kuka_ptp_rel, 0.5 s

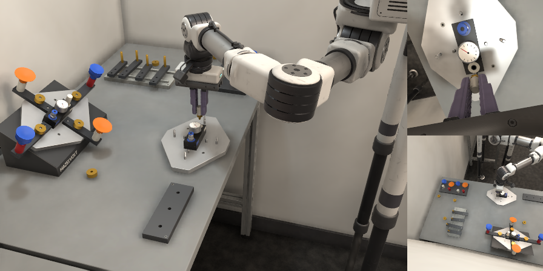R joints -77 95 87 127 -96 -89 39, 613 85 945, 0 0 -100, 100 0 0, 12. Torso joints 652. Base. Camera 289 1085 1573, 25 -79 -56, -96 -29 -1

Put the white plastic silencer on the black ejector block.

PTP_REL {A1 -0.99, A2 -1.53, A3 2.28, A4 0.01, A5 2.59, A6 0.90, A7 1.12}
GRIP(0.3)
